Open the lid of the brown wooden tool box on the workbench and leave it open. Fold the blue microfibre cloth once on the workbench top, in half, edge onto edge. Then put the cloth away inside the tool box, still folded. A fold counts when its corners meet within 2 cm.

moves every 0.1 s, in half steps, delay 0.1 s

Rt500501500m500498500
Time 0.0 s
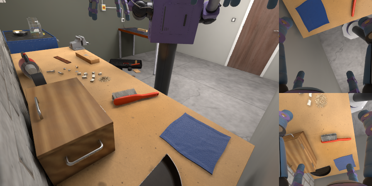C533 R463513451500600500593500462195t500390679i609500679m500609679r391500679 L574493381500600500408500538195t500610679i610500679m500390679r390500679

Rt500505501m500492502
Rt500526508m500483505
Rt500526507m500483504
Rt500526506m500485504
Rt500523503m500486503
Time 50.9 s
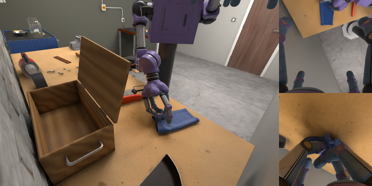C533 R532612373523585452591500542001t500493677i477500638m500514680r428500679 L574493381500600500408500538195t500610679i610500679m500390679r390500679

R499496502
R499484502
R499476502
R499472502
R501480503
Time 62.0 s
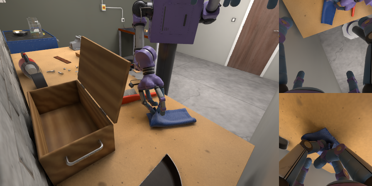C533 R527609383521585451592500539009t500487680i477500638m499515680r428500679 L574493381500600500408500538195t500610679i610500679m500390679r390500679

Rt500491499m500507500
Rt500491499m500507500
Rt500490499m500507500
Rm500507500
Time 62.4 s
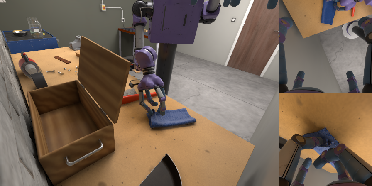C533 R527609383521585451592500539029t500475679i477500638m500524681r428500679 L574493381500600500408500538195t500610679i610500679m500390679r390500679

Rt500497500m500507500
Rm500505499
Rm500501498
hold
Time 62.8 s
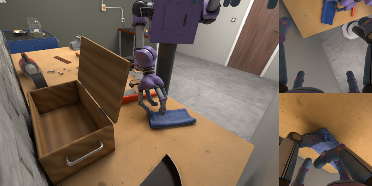C533 R527609383521585451592500539040t500470679i477500638m500531680r428500679 L574493381500600500408500538195t500610679i610500679m500390679r390500679

hold
R503500490
R506502483
R505510485
R503516493
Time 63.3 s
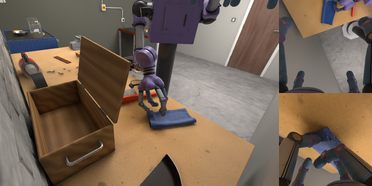C533 R527609381521585451592500539039t500470679i477500638m500529679r428500679 L574493381500600500408500538195t500610679i610500679m500390679r390500679

R501512498
hold
hold
Rt500509501m500493500
Rt500511501
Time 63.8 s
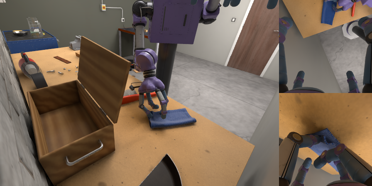C533 R528612380521585451592500539039t500470679i477500638m500529679r428500679 L574493381500600500408500539195t500610679i610500679m500390679r390500679

Rt500511500m500493500
Rt500512498m500493500
Rt500515496m500493500
Rt500514496m500493500
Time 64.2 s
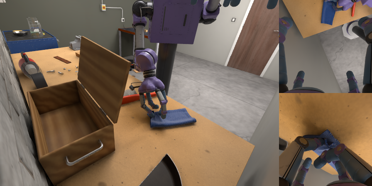C533 R528612380521585451592500539019t500483679i477500638m500522679r428500679 L574493381500600500408500538195t500610679i610500679m500390679r390500679

Rm500492499
Rt500504498m500490497
Rm501489495
Rm501488494
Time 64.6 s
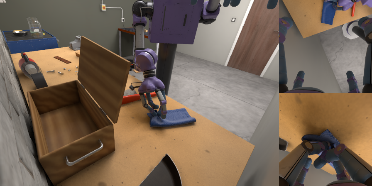C533 R528612380521585451592500539002t500495677i477500638m499516680r428500679 L574493381500600500408500538195t500610679i610500679m500390679r390500679

Rm501488494
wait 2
R500486500
R502472501
R505462503500498500500
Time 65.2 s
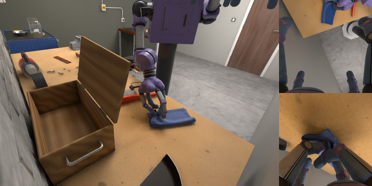C533 R528611380521585451592500539001t500494677i477500638m499514679r428500679 L574493381500600500408500538195t500610679i610500679m500390679r390500679

R508460506
R510456511500494500500
R513460519500492500500
R515468529500490500500
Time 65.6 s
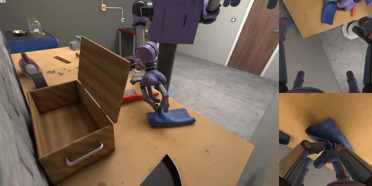C533 R529602382522585451591500541001t500494677i477500638m499514679r428500679 L574493381500600500408500538195t500610679i610500679m500390679r390500679

R518478537502488501500
R516486536502488501500
R512492530501490498500
R507498519
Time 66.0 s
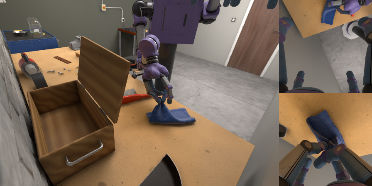C533 R532597389525585453588501548000t500494677i477500638m499514679r428500679 L574493381500600500408499538195t500610679i610500679m500390679r390500679

hold
hold
R500500500502500501500
hold
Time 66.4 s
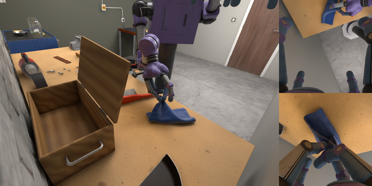C533 R533596391527585454587500550000t500494677i477500638m499514679r428500679 L574493381500600500408499538195t500610679i610500679m500390679r390500679

R500500500
hold
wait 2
R495510497500502500500
R489522495500504500500
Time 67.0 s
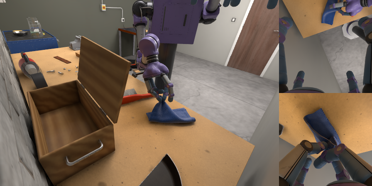C533 R533596391526585454587500550000t500494677i477500638m499514679r428500679 L574493381500600500408500538195t500610679i610500679m500390679r390500679

R486530491500506500500
R487532489500508500500
R486532489500510500500
R486528489498510499500
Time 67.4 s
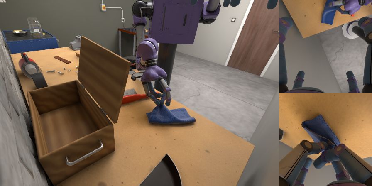C533 R531602390525585454589500546000t500494677i477500638m499514679r428500679 L574493381500600500408500538195t500610679i610500679m500390679r390500679

R488524488498510499500
R492520489499508502500
R494512495499506502500
hold
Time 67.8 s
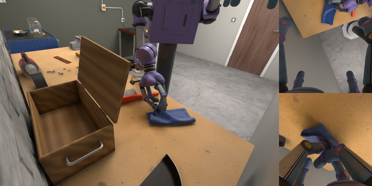C533 R528607387521585452592500540000t500494677i477500638m499514679r428500679 L574493381500600500408500538195t500610679i610500679m500390679r390500679

hold
R501500498
hold
R500500500t500491500m501507501
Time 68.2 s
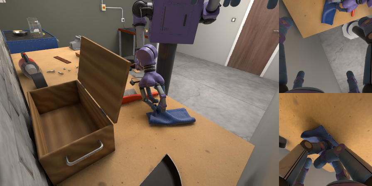C533 R528608387520585451592500539000t500494677i477500638m499514679r428500679 L574493381500600500408500538195t500610679i610500679m500390679r390500679

hold
Rt500491500m500507501
Rt500488501m500507500
Rt500487502m500507500
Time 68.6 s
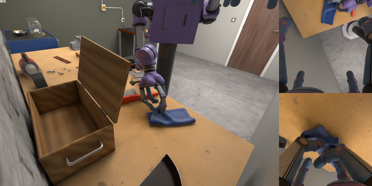C533 R528608387521585451592500539014t500485677i477500638m500519680r428500679 L574493381500600500408500538195t500610679i610500679m500390679r390500679

Rt500488502m500507500
Rm500507500
Rm500505499
hold
